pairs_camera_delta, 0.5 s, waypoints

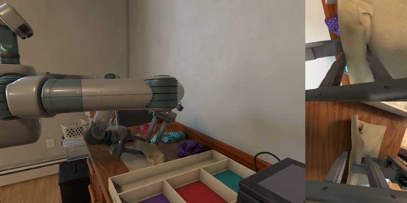R 0 190 842, -37 93 -3, -79 -33 -51, 46. L -37 225 868, 79 33 52, -37 93 -3, 54. Base. Camera 423, 2 -98 -18

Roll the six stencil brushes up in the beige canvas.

R: position x=-6 y=+13 z=+1 | L: position x=+0 y=+0 z=+0 grip=-3
